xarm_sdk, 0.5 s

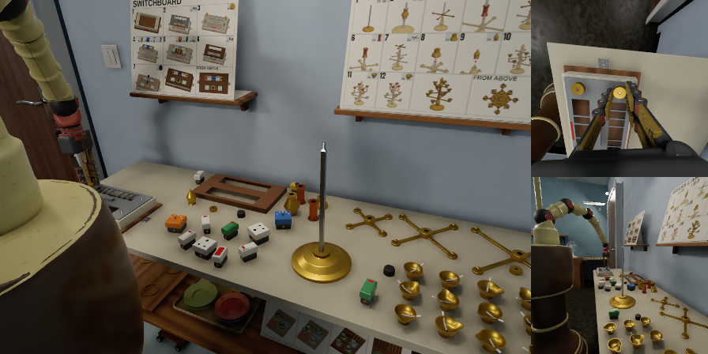R 601 406 62, 0 -1 -100, 100 -3 0, 24. Base. Camera -256 -534 593, 85 28 -45, 29 -96 -5
arm.set_servo_cartesian([601.4, 405.5, 62.0, -180.0, 0.3, 88.1])
arm.set_gripper_position(154)
base.move(0.0, 0.0, 0.0)

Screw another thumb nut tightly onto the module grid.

arm.set_servo_cartesian([601.9, 407.5, 61.9, -180.0, 0.2, 69.1])
arm.set_gripper_position(97)
base.move(0.2, 0.2, 0.0)
